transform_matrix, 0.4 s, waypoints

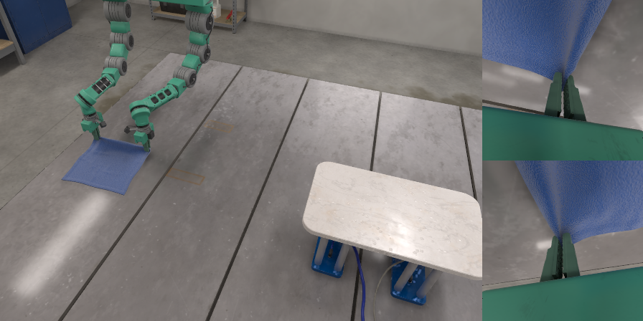R 547 -146 23, 2 0 -100, 100 -1 2, 5. L 553 139 23, 2 0 -100, -100 0 -2, 7. Base. Camera 1732 938 1224, -71 -19 -68, -27 96 2
right matrix: 0.007 1.000 0.018 0.547 1.000 -0.007 0.001 -0.146 0.001 0.018 -1.000 0.023; gripper: 0.005
left matrix: -0.004 -1.000 0.017 0.553 -1.000 0.004 0.002 0.139 -0.002 -0.017 -1.000 0.023; gripper: 0.007
base: 0.000 0.000 0.000

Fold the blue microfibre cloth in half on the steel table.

right matrix: 0.006 1.000 0.000 0.477 1.000 -0.006 -0.001 -0.146 -0.001 0.000 -1.000 0.068; gripper: 0.004
left matrix: -0.005 -1.000 0.006 0.482 -1.000 0.005 0.003 0.138 -0.003 -0.006 -1.000 0.069; gripper: 0.004
